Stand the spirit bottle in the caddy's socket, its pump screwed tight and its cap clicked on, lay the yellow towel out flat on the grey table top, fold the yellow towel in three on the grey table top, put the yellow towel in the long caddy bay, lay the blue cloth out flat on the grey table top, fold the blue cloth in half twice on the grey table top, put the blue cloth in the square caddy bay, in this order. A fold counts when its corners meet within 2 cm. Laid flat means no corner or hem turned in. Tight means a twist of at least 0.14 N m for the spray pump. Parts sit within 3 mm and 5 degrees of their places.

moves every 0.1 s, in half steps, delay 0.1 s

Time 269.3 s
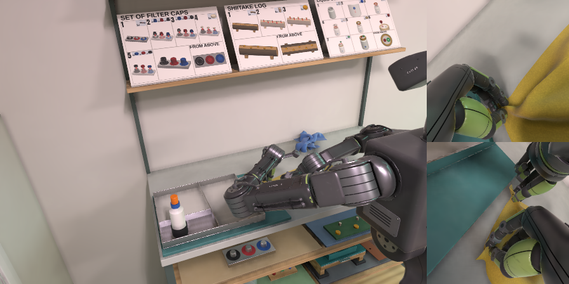C524 R563668481499600500454500589000t518548621i526556626m502548622r490543556l478542551e646614489 L548669514500600503520503402000t516457622i524443624m506444623r490459560l479460555e512625423

L503506497t503474487i496516494m499513494r500499497l500499498
Ll500500498
Lt503473486r500499498l500499498
Li498517493m500513493r500499498
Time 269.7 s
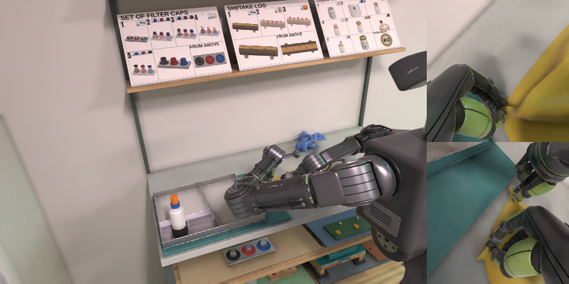C524 R563668481499600500454500589000t518548621i526556626m502548622r490543556l478542551e646614489 L549669514499600504520504402000t515457622i522443625m505445624r490458557l479459552e512625423

R503498500 L500504497496502501500l500499499
R504492501500500503500 L503494497494504503500r500499499
R507482502497500506500 L507482499493506504500
R513472502497500508500 L511466503493508507500
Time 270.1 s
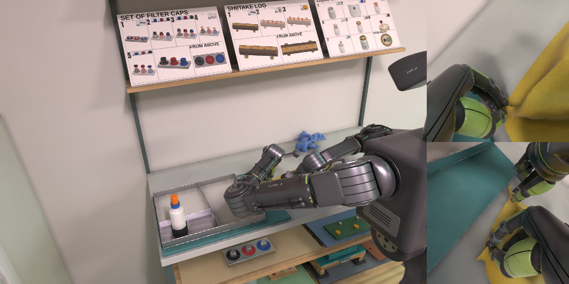C524 R564667481498600499454500589000t518548621i526556626m502548622r490543556l478542551e647614489 L548668513498600502518502402000t516457622i524443625m505445624r490457556l478458551e512624423

R521466505497502511500 L520458506490510510500
R530462508496502515500 L531456509490508515500
R538460511493500521500 L541458513493502518500
R546462513493500524500 L548462515494500523500
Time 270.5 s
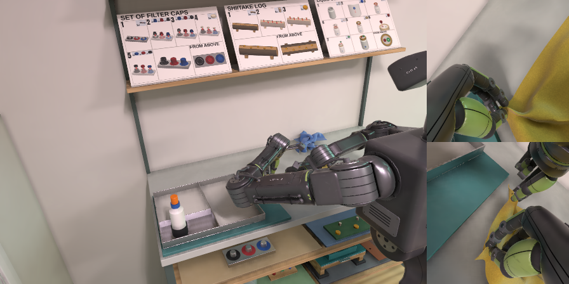C524 R568660482488599496455498589000t518548621i526556626m502548622r490543556l478542551e654612493 L553660515490599495512497401000t516457622i524443625m506445624r490457556l478458551e514621430

R551468515493500524500e585512518 L552466516494500523500
R552470516493500524500 L555468516494500523500
R552472516493500524500 L555474516493500521500
R554478515493500524500 L555480516493500521500
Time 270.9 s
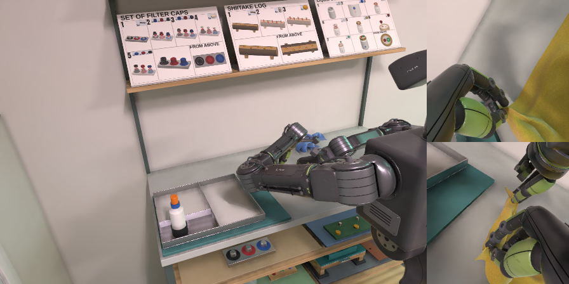C524 R578653486471595491455495589000t518549621i526556626m502548622r490543556l478542551e672613497 L563653519474596491513494401000t516457622i524443625m506445624r490457556l478458551e524617443

R555486516491500525500 L556484515494500523500
R555496516491500525500 L558492517493502524500
R555504516492500527500 L558502517493502524500
R554514515492500527500 L555512516494500523500e573488544
